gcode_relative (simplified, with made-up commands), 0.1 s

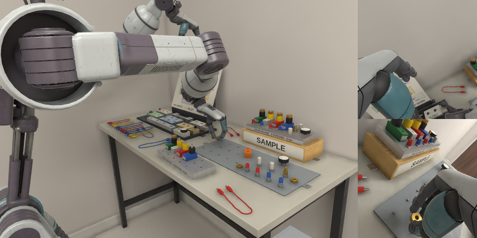R 772 11 900, 1 -4 -100, 26 -96 4, 15, tips 22 40 153, 34 75 155, 9 76 154. L 753 159 1325, 0 0 -100, -100 0 0, 119, tips 22 14 152, 30 -130 154, 6 -130 154. Camera -125 -869 1372, 58 76 -29, 78 -62 -7

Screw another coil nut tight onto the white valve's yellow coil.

T1 G91 G1 X-12.7 Y1.3 Z16.6 A0.1 B0.0 C8.8 S0.2
